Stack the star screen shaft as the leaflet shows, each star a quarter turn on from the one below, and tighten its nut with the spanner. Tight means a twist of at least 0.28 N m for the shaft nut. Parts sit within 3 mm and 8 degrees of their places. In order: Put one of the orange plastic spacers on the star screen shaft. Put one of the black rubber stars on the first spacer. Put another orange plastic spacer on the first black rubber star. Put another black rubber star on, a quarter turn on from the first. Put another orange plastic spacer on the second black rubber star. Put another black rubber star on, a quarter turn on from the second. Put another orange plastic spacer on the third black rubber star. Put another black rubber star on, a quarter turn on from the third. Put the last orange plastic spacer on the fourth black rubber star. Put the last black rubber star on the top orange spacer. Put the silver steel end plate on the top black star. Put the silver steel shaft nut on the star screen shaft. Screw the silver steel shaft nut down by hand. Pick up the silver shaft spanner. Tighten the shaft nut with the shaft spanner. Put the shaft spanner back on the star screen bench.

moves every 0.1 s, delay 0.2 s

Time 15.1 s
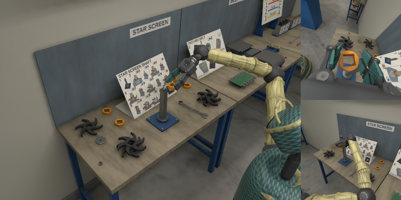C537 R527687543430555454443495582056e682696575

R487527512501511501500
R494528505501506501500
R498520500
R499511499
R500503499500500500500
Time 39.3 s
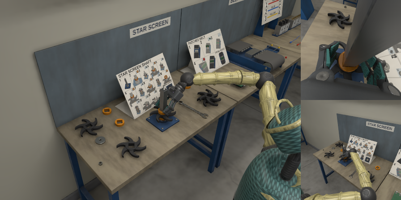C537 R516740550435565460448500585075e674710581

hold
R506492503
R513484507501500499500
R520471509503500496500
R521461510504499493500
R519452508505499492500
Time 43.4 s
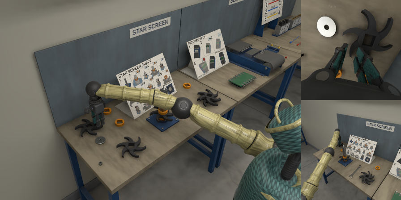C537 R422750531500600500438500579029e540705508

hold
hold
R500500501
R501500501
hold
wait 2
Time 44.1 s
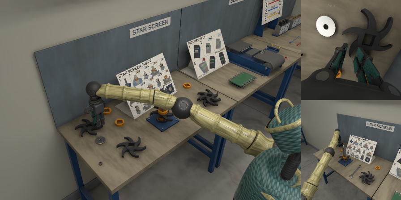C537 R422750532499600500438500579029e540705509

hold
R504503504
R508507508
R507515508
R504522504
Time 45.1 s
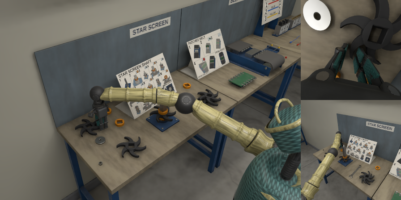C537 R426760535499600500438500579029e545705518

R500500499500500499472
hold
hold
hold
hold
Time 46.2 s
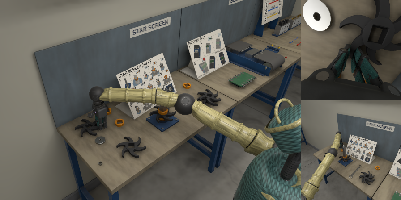C537 R426760535501600500439500579015e544706517

R528461494500514502500e534455524
R536460495500516502500e542453528
R538462494500517502500e543455524
R538464493500518502500e542458519
R539464494499518501500e541462515
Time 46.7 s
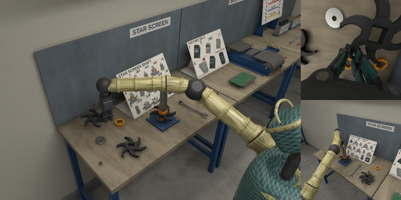C537 R438742532498600501459498591015e557687525

R537465495499518501500
R535466493500519501500
R535468492501519501500
R534468493501518501500
R534469496501518501500
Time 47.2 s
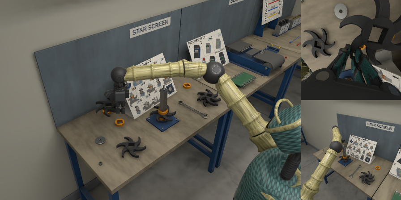C537 R458724529496600503493497600015e579666532

R535471498501518501500
R536471498501519501500
R536470496502519501500
R535470496502518501500
R535471497502518501500e534476491
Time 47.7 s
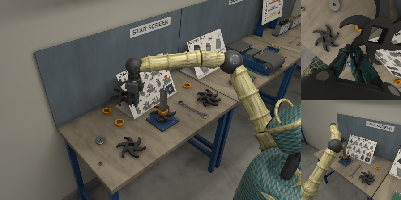C537 R478708527495600506528495596015e598652533

R538473499502518500500e535477490
R540474501502518500500e537479491
R543477503502518500500
R545481503502518500500e540490503
R548491506502518500500e543499513
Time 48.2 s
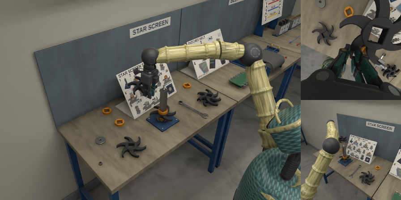C537 R498694527497599511559493581015e618639529

R548503509502517500500e541507520
R532517507502512499500e525513523
R512527503501507499500e507511516
R500527501e499506508
R500518499e498503504
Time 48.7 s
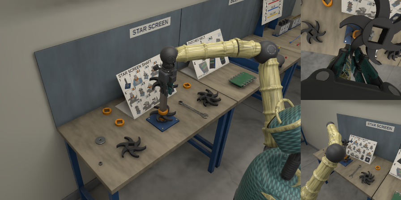C537 R520696530500599515579491561015e639639536

R501507499e500502502
R500502499
hold
R500499500501500500500
R500500500
R500503499
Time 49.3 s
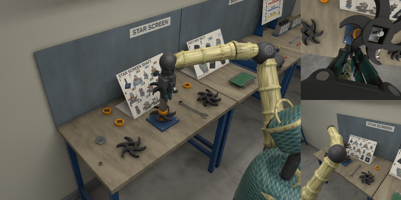C537 R520703530501599515580491560015e639642539

R500505499
R500504502
R500502505500501501500
R500500504496500501500
R500499502492500501500
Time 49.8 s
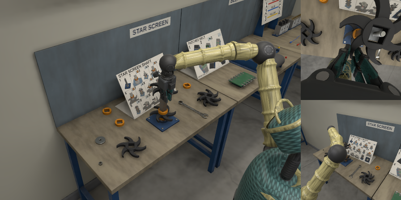C537 R520705531501599515580490559015e638642539

R499500501490500501500
R499502501490500501500
R499512501
R500522501498499500500
R499532500500499500500
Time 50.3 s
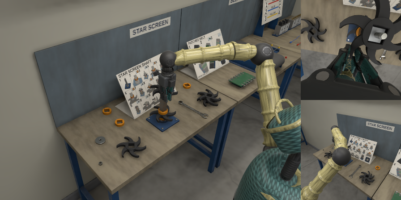C537 R520706532499600500581501559015e640647545

R499539500
R500544501
R500544501
R500539502
R500530502
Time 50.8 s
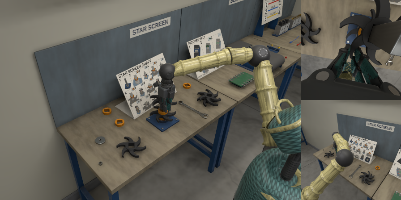C537 R520723532499600500580500560015e638651549

R500520502
R500512502500500500514
R500505502500500500511
hold
hold
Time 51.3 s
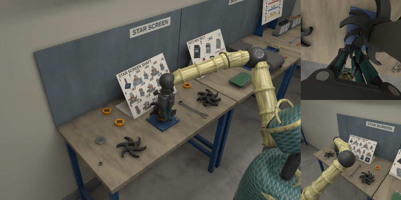C537 R520738532499600499580501560023e637655552

hold
hold
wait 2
R499499499
R499499498
hold
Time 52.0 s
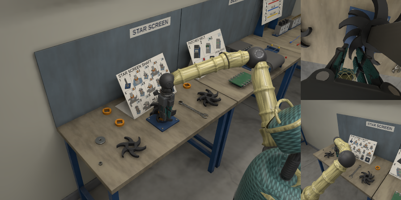C537 R520738532499600499580501560026e637655553

hold
hold
R503491495501501501500
R502482492503501502500
R484481495507502505500
R461487500510504507500
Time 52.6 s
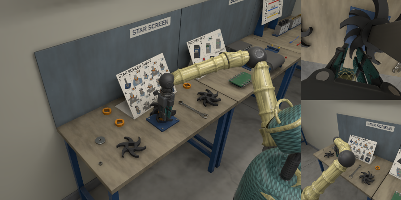C537 R520736531499600500580501559026e637654552

R448492505512505507500
R445493508513505508500
R444494509513506508500
R443496509513506508540
R442498509514505508540
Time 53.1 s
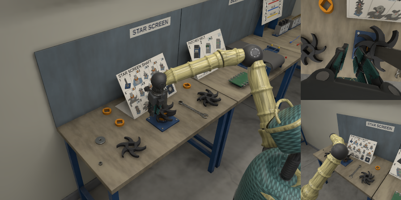C537 R500729532488598518584500554026e623646540

R444499511514505508540
R445502512514505508540
R446507514513505507519
R448510518513505506500
R450511522513505506500
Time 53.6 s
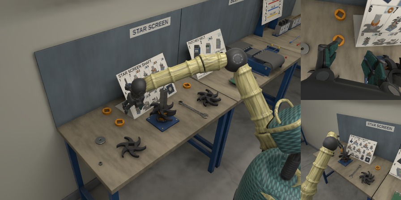C537 R470728538479588543589500545080e597645524

R453513528512505506500
R456516534511505505500
R461519537510505504500
R466520537510504504500
R472518534509503504500
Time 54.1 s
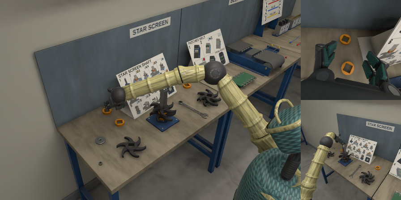C537 R443735551477575562594500535084e572657513

R479517529507502503500
R488516518505501502500
R496515509503501501500
R500508503
hold
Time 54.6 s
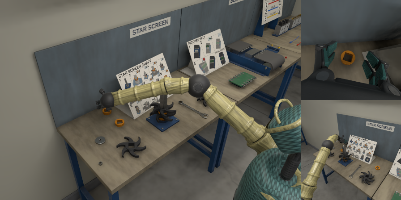C537 R429745567478565572595500530084e557674511

R500500500
R500500500
hold
hold
hold
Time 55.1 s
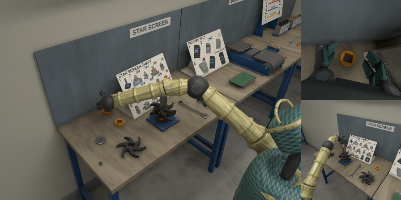C537 R429747568478564573596500529084e556675511

R500500501
hold
R501500500
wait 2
R498504504
R497509508
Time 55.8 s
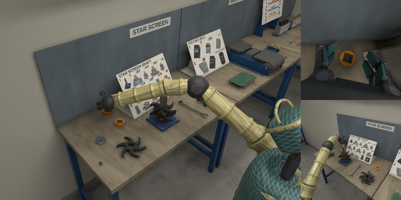C537 R429747568478564573596500529084e556675511

R497516510
R498519510
R499518506e495508500
R500514502
R500506499
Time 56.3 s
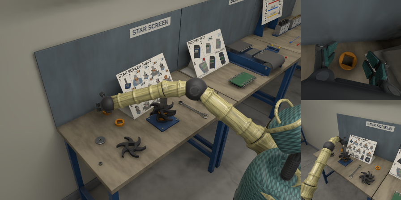C537 R428753572478564573596500529084e554680513

R501502500
hold
R500500499500500500460
R500499499500500500460
R500500500500500500460
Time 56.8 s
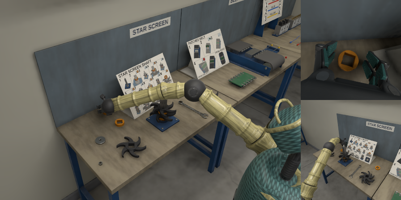C537 R428757573478564573596500529084e553681513

R500500500500500500460
R500500500500500500490
R500500500500500500490
R500500500500500500490
hold
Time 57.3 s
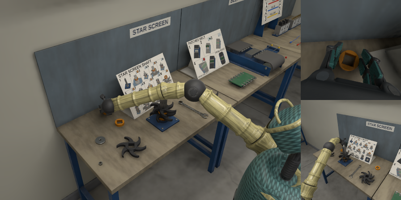C537 R428757573478564573596500529056e553681513

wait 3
R501490499500501500500
R503478497500504500500
R510467488500508501500
R518462479501512501500
R524461474501514501500
R526462473501515501500
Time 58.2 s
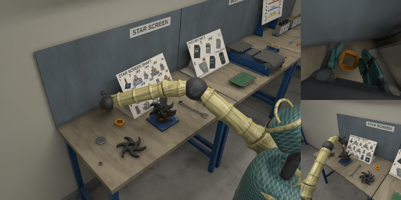C537 R431747569483564575598501521056e555677511

R528462475501516501500
R529461477501516500500
R534461482501516500500e511476480
R538464486502516500500e514475483
R540466489502516501500e516477488
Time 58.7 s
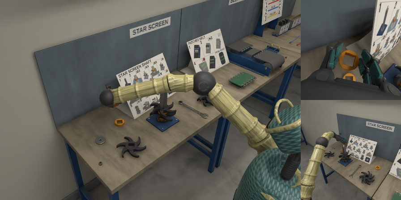C537 R446726556503562578600503494056e560662500

R541468492501516501500e517478490
R544469495501516500500e520478492
R547470496502516500500
R549472497502515500500
R549472498502514500500
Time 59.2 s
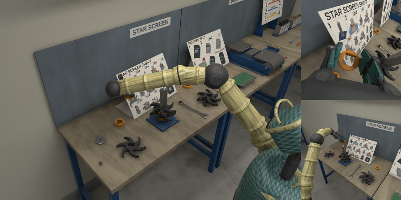C537 R469708552524560577594506466056e571648494

R549473499502514500500
R549474499502514500500
R548476498502513499500
R547477497502512499500
R548482497501511500500
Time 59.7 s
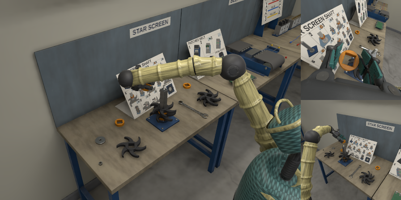C537 R496694551541557571583509445056e586635491

R548489498501510500500
R535505498501508499500
R518521498501506499500
R505524500
R502518502
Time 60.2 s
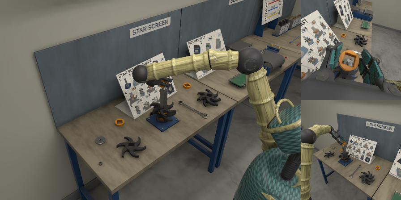C537 R518690549553555565572510432056e601627489

R501508500
hold
hold
hold
R500504499
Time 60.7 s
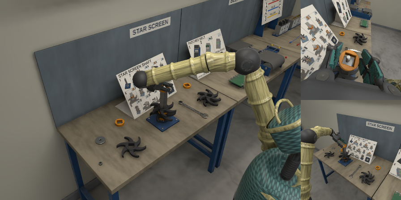C537 R519697550554554564571510431056e599628490

R499508499500499500500
R499506502
R500503504499500500500
R500505504495500501500
R500506503491500501500
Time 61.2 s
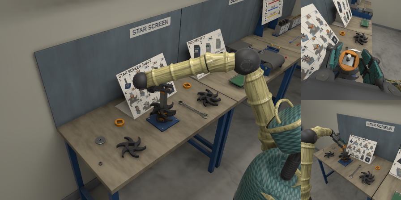C537 R519698550554554564572511431056e599628490

R500506503490500501500
R500508503491500500500
R499517502494500500500
R499527501
R499539499
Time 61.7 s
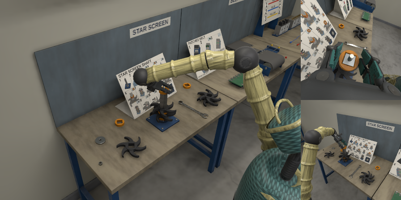C537 R519703552554564555572500430056e600630497

R499546498
R499546499
R500537499
R500523499
R500509500500500501518
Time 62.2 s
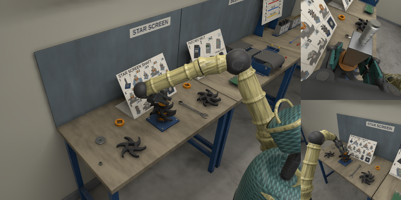C537 R518725551554564555572500430056e594634501

hold
R500500500
hold
hold
hold
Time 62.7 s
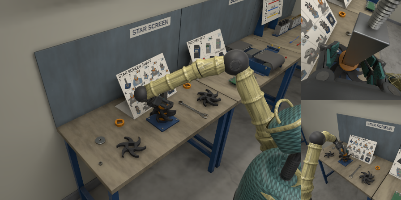C537 R518729551553565555572500430074e593636502

R494493494
R487485488499500500500
R480476481498499502500
R476470477497499503500
R479462479496498504500
R485457486495498505500
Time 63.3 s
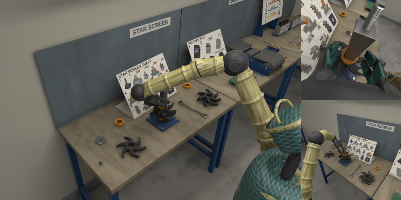C537 R513723547552566554572500431074e592635499

R502455503495498505500
R517459518495498505500
R528467528494498505500e543489524
R533475532494498505500
R537485533494498505500
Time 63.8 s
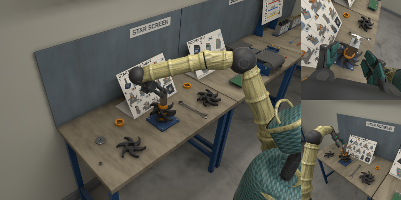C537 R510701544544575550575500433074e601630499

R540493532494498505460
R541498532493497506460
R540503533493497506460
R541508531493498506468
R541512528492497505500
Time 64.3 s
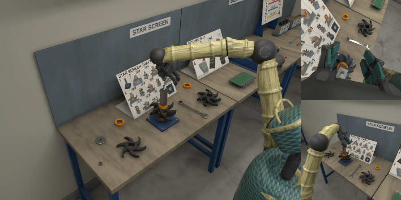C537 R530693562533585542578500437060e628628515

R541515527492497505500
R540518526492497506500
R539522524492497506500e552525531
R537526521492497506500e549529532
R531527519493497505500e544536536
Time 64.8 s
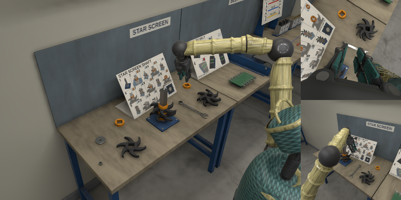C537 R551700577523592531581500441029e656635531

R526525516493497504500e540547542
R524526515493497503500e537555543
R524531515493498504500e535560541
R524537515492498505500e534564537
R524540515492497505500e533569533
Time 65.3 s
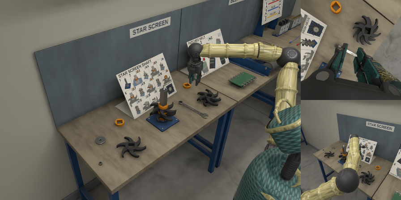C537 R570715589511598517585500447029e681658553

R524541514492496504500e530572529
R521537512493497503500e524570525
R517530509495498502500e517563519
R509523504497499501500e509546512
R503516500e503528507
